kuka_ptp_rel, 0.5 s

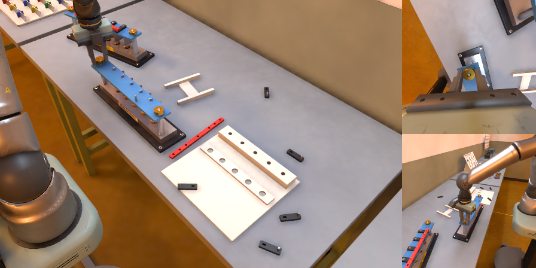R joints -75 35 -42 97 27 59 -53, 416 372 133, 0 0 -100, 97 -23 0, 29. Torso joints 530. Camera 24 -569 782, 46 52 -72, 75 -66 -1

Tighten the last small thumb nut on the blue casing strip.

PTP_REL {A1 -8.01, A2 5.68, A3 -13.22, A4 0.02, A5 9.95, A6 4.02, A7 52.02}
GRIP(0.0)
